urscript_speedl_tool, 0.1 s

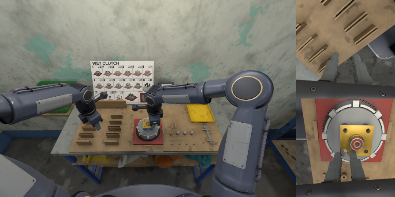R 26 610 394, 0 100 0, -11 -1 99, 14. L -252 559 355, 0 100 0, 71 0 -70, 24. Base. Camera 723, 0 72 70, 100 0 0

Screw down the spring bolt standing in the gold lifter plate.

speedl(in_tool([0.000, 0.000, 0.000, 0.00, 0.00, 0.00]), a=5) # right
rq_move(255) # right
speedl(in_tool([0.000, 0.000, 0.000, 0.00, 0.00, 0.00]), a=5) # left
rq_move(200) # left
set_base([0.000, 0.000, 0.00])
